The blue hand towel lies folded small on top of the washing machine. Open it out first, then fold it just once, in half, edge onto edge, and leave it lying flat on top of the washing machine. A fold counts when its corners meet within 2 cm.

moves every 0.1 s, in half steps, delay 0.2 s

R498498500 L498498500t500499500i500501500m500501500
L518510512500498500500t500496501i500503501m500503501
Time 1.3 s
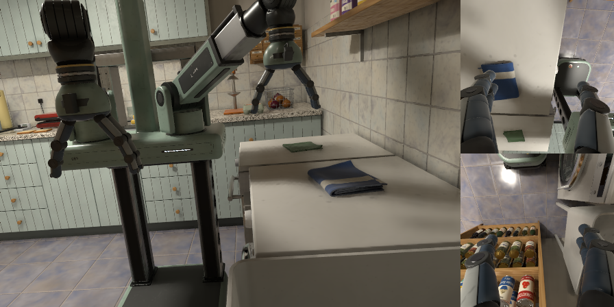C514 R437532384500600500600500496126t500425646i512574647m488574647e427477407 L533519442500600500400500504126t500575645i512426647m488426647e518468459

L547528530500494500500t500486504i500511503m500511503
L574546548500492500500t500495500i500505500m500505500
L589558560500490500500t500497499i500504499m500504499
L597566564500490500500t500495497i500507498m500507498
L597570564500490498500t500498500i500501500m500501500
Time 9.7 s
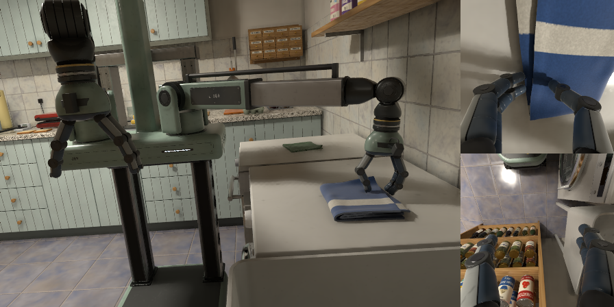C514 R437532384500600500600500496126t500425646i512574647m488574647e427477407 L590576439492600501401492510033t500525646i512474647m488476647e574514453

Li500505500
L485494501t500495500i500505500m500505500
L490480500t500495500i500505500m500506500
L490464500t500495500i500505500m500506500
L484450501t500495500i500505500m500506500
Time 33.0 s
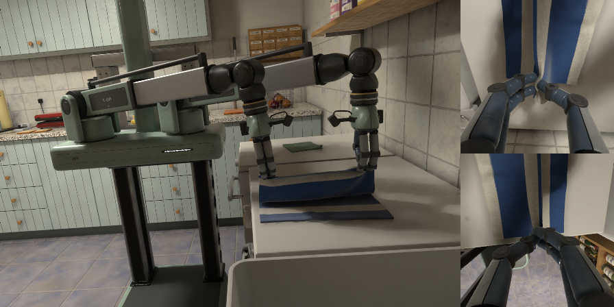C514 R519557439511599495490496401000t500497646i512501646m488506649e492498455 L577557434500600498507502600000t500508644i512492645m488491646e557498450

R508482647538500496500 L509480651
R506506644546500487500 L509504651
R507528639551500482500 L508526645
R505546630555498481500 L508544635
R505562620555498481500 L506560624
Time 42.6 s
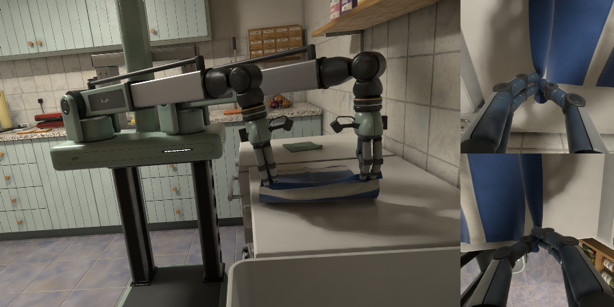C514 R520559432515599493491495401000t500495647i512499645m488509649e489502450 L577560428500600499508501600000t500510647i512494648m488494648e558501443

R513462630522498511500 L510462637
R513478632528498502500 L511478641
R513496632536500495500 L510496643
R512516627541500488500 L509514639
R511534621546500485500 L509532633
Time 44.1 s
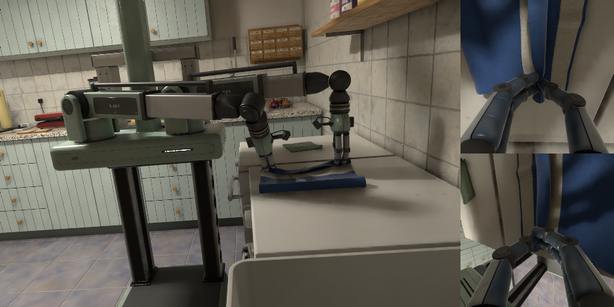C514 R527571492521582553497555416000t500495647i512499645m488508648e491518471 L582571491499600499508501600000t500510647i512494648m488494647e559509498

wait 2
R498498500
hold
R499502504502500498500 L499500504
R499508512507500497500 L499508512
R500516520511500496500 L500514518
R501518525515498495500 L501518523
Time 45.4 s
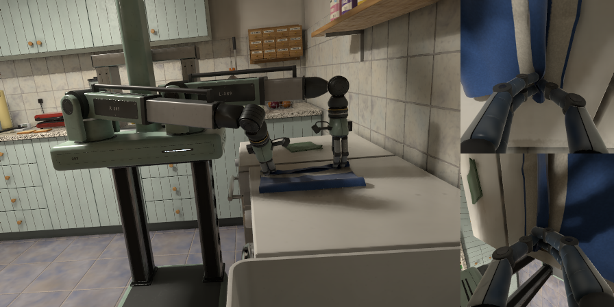C514 R527575497523576560500562421000t500495647i512499645m488508648e491525472 L583575495500600500508500600000t500510647i512494648m488494647e559513502

R498498500
hold
R498498502502500498500 L498496500
R499498506 L499496504
R498494508505500497500t500514493i500496498m500487494 L498496508t500485493i500512494m500510495
R498484512507500497500t500503496i500505500m500496496 L499492514t500495496i500502497m500501497
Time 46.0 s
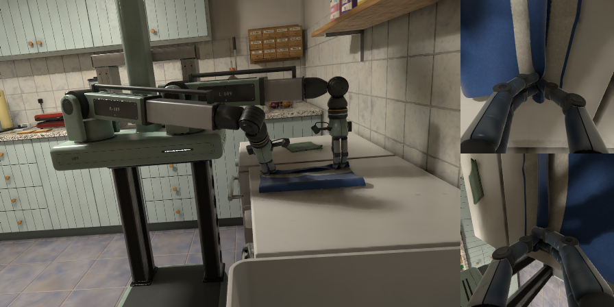C514 R527575497523576561500563422000t500495647i512499645m488508648e491526472 L583575496500600500508500600000t500510647i512494648m488494647e558513502

R498474512507500497500t500494498i500512501m500503498 L500488518t500504498i500493498m500493499
R498464512507500497500t500481499i500525502m500517499 L500484520t500520499i500481499m500479499
R496466509505500497500t500473499i500523502m500524499 L499484516t500524500i500475499m500475500
Rt500478500i500520501 Lt500518500i500480500m500481500
Rt500490500m500510500 L499494504t500506500i500491500m500492500
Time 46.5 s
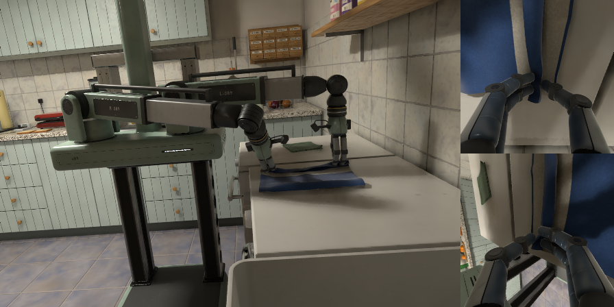C514 R527571500525573564501566425014t500484645i512514646m488516647e490524472 L583573499500600500508500600019t500520646i512484647m488483646e559512504

R498494500m500502500 Lm500499500
Li500501500
Rt500501500 Lt500499500m500501500
Rm500499500
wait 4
R498472491498500502500t500499500i500502500m500501500 L498470491t500501500i500499500m500499500
R496446483493500503500t500496500i500505500m500504500 L496442483t500504500i500496500m500496500
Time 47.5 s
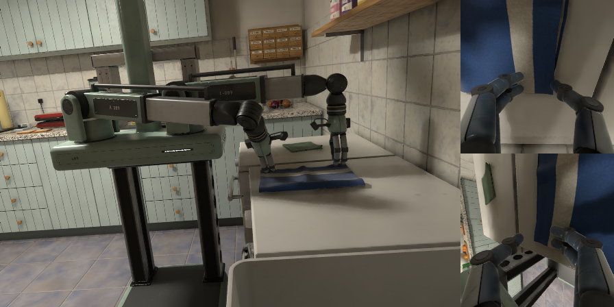C514 R527569500525572565501566425043t500469645i512529647m488530646e489523473 L583573500500600500508500600043t500530646i512471646m488470647e559511505

R495424466485500505500 L495420466
R493420454476502507500t500494500i500506500m500506500 L492414451t500505500i500495500m500495500
R492424439469502510500t500494500i500506500m500506500 L491418435t500506500i500494500m500494500
R493430429465502513500t500494500i500506500m500506500 L491424425
R492438421460500514500t500492500i500508500m500508500 L491430416t500508500i500492500m500492500
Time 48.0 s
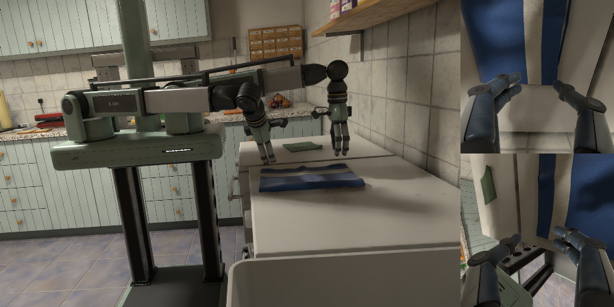C514 R527558495523578558499560420053t500464645i512534647m488534646e490513472 L583561494500600500508500600051t500535646i512466646m488466646e558503502

R493444417458500516500t500495500i500505500m500506500 L490436414t500505500i500495500m500495500
R492452414458500516500t500492500i500509500m500509500 L490442412t500509500i500490500m500490500
R493458419460500514500t500494500 L489450416t500507500m500493500
R494470441471500510500 L492464439
R495482466482500506500 L493478464i500498500
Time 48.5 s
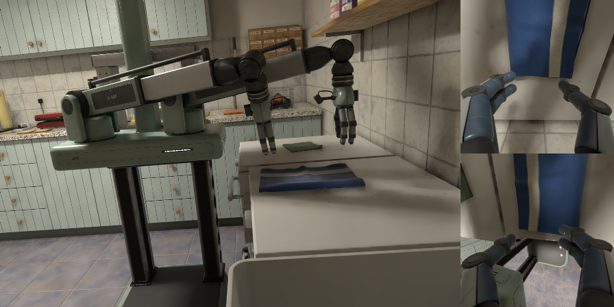C514 R525548479515592535494536407073t500455645i512544647m488544646e493495470 L581549478500600500508500600072t500545646i512456647m488456647e558492489

hold
hold
hold
hold
hold
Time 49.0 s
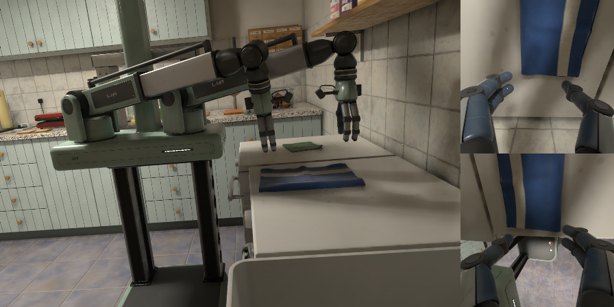C514 R524545473511596525493526404079t500452645i512547647m488547646e495490469 L581545472500600500508500600078t500549646i512453647m488453647e558489483

hold
hold
hold
hold
hold
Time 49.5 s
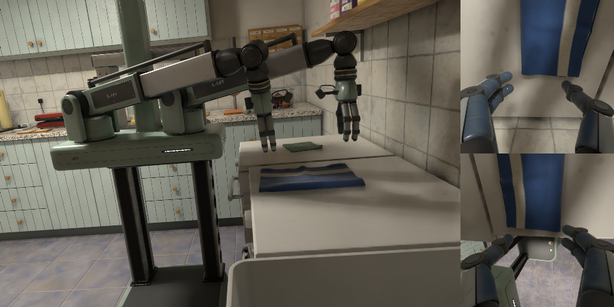C514 R525545473511596525493526404079t500452645i512547647m488547646e495490469 L581545472500600500508500600078t500549646i512453647m488453647e558489483

hold
hold
hold
hold
hold
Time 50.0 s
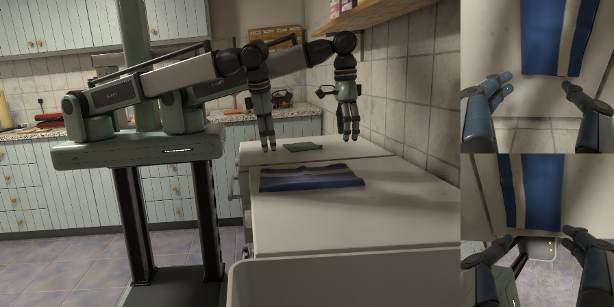C514 R525545473511596525493526404079t500452645i512547647m488547646e495490469 L581545472500600500508500600078t500549646i512453647m488453647e558489483

done
